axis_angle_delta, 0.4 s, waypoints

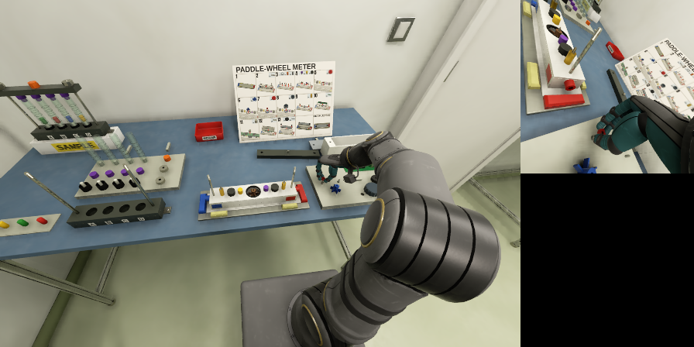R 418 -109 50, 0 0 -100, 85 53 0, 6, tips 13 27 104, 20 45 105, 6 46 105. Base. Head -7 47. Camera 18 149 530, 68 -8 -73, -12 -99 0

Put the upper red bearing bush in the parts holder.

position: -0.1 -0.1 -0.4; gripper: 0.0; thumb: 0.1 0.4 -0.1; index: 0.0 -0.2 -0.1; middle: 0.0 -0.1 -0.2
base: 0.0 0.0 0.0
